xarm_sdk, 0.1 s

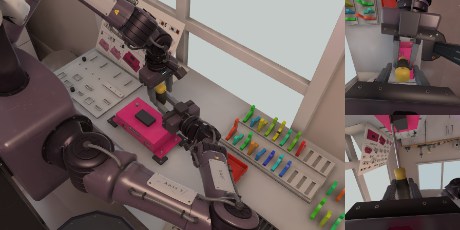R 417 -84 243, 14 99 -6, -99 14 4, 31. L 418 -81 269, 4 -1 -100, -100 9 -4, 55. Base. Camera -76 -599 1038, 46 44 -77, 69 -73 0
right.set_servo_cartesian([417.4, -83.9, 242.8, 144.2, 85.8, -133.8])
right.set_gripper_position(242)
left.set_servo_cartesian([418.1, -80.9, 269.5, -177.7, -0.5, -94.9])
left.set_gripper_position(424)
base.move(0.0, 0.0, 0.0)

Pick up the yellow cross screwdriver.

right.set_servo_cartesian([417.4, -84.2, 242.8, 144.2, 85.9, -133.8])
right.set_gripper_position(3)
left.set_servo_cartesian([418.3, -81.3, 269.8, -177.7, -0.4, -94.9])
left.set_gripper_position(115)
